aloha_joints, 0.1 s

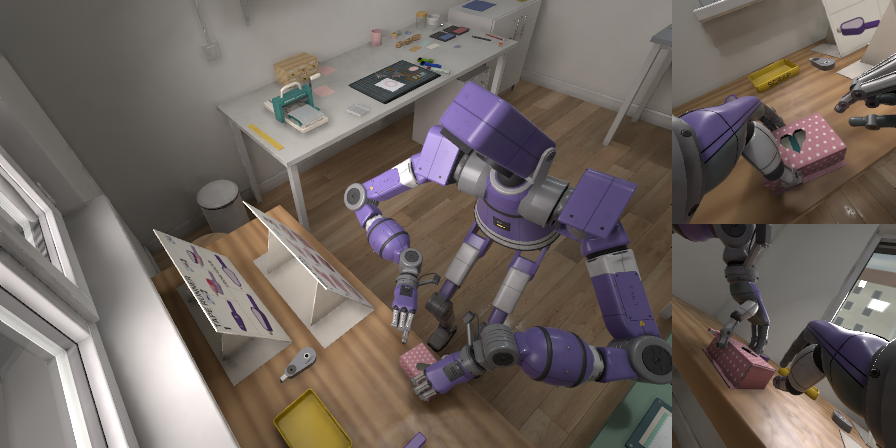R joints 61 51 -73 128 132 46 -88, 483 -39 57, 69 34 -64, 57 29 77, 7, tips 15 31 124, 15 63 125, 6 43 74, -10 40 66. L joints 84 46 -63 113 51 -59 49, 521 64 40, -8 -28 -96, -94 33 -2, 71, tips 15 -2 125, 21 -89 125, 4 -89 125, -13 -89 122. Torso joints 344. Base. Camera 896 188 1001, -47 -50 -73, -66 74 -9
[1.466, 0.804, -1.094, 1.979, 0.889, -1.034, 0.850, 0.74, 0.015, -0.002, 0.125, 0.021, -0.089, 0.125, 0.004, -0.089, 0.125, -0.013, -0.089, 0.122, 1.071, 0.889, -1.279, 2.239, 2.310, 0.810, -1.540, 0.07, 0.015, 0.031, 0.124, 0.015, 0.063, 0.125, 0.006, 0.043, 0.074, -0.010, 0.040, 0.066, 0.344, 0.000, 0.000, 0.000]

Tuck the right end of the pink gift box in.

[1.464, 0.803, -1.095, 1.978, 0.886, -1.034, 0.852, 0.59, 0.015, -0.006, 0.125, 0.021, -0.087, 0.125, 0.004, -0.088, 0.125, -0.013, -0.087, 0.121, 1.133, 0.978, -1.280, 2.328, 2.456, 0.787, -1.597, 0.17, 0.015, 0.022, 0.124, 0.015, 0.072, 0.125, 0.006, 0.043, 0.074, -0.010, 0.040, 0.065, 0.344, 0.000, 0.000, 0.000]
